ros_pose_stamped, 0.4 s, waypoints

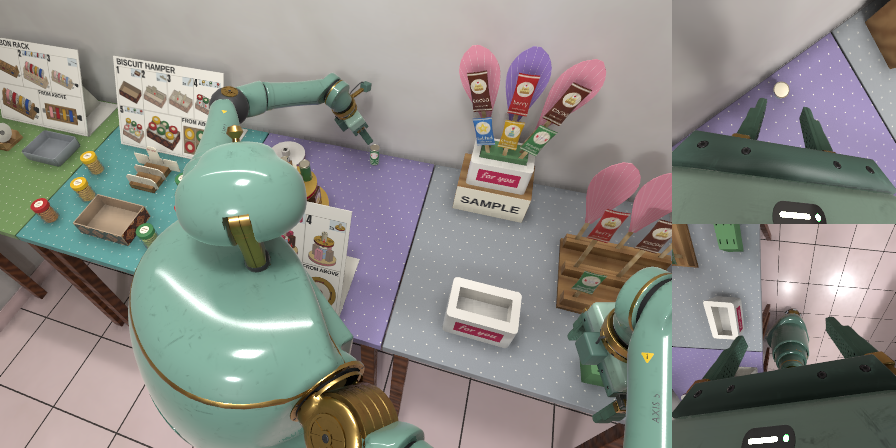R 412 -371 378, 0 0 -100, -58 -82 0, 110. L 611 475 140, 43 -8 -90, -18 -98 1, 47. Base. Camera 16 -371 1049, 29 53 -79, 83 -55 -6
right_pose: {position: {x: 0.4118, y: -0.3707, z: 0.3777}, orientation: {x: 0.953, y: -0.302, z: -0.001, w: 0.002}}
right_gripper: {position: 0.1100}
left_pose: {position: {x: 0.6107, y: 0.4754, z: 0.1397}, orientation: {x: 0.971, y: -0.089, z: 0.222, w: 0.023}}
left_gripper: {position: 0.0474}
base: {forward: 0.0000, left: 0.0000, turn_left: 0.000}

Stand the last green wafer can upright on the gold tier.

right_pose: {position: {x: 0.4116, y: -0.3705, z: 0.3780}, orientation: {x: 0.953, y: -0.302, z: -0.001, w: 0.002}}
left_pose: {position: {x: 0.6497, y: 0.4718, z: 0.1153}, orientation: {x: 0.963, y: -0.077, z: 0.256, w: 0.020}}
base: {forward: 0.0001, left: -0.0001, turn_left: 0.000}
